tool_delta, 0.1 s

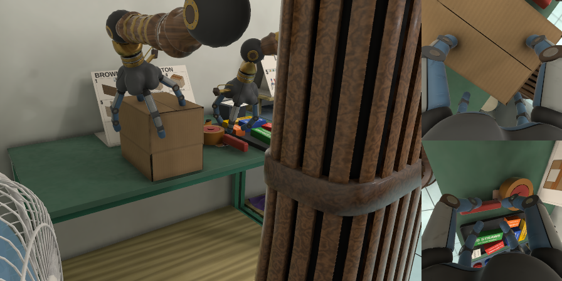R 84 388 1300, -19 94 28, 22 -23 95, 68, tips 0 -44 179, 44 0 179, 0 44 179, -44 0 179. L -181 299 1083, 15 91 38, 89 -29 34, 189, tips 0 104 179, 104 0 179, 0 -104 179, -105 0 179. Base. Camera 1296, 0 33 94, 100 -1 0

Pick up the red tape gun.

R492501530500500500501t500500500i500500500m500500500r500500500 L495498505502496499485t500495502i483497504m500500500r500500500 B500500500
